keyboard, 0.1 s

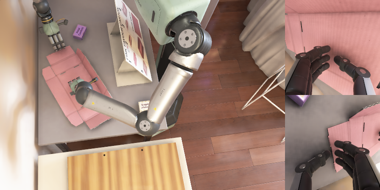R -359 1263 807, 26 84 -47, 39 -54 -75, 8, tips 0 -13 144, 23 13 147, 0 12 146, -23 13 146. L -235 1263 560, -28 86 42, 47 50 -72, 8, tips 0 12 143, 23 -13 147, 0 -13 147, -23 -13 146. Base. Camera 1285, 8 92 39, 100 -8 0

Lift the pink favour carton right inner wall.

R> d3 s4 z2 L> z21
